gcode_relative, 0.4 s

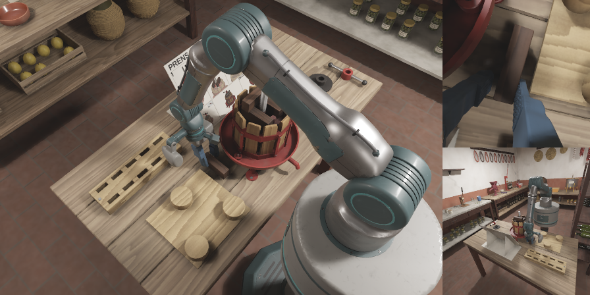R 523 -11 26, -26 2 -97, 9 100 0, 37. Base. Camera 98 430 1029, 35 -43 -83, -79 -62 -1

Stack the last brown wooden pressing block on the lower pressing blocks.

G91 G1 X-0.9 Y-0.2 Z-0.5 A0.0 B0.0 C0.0 S0.1
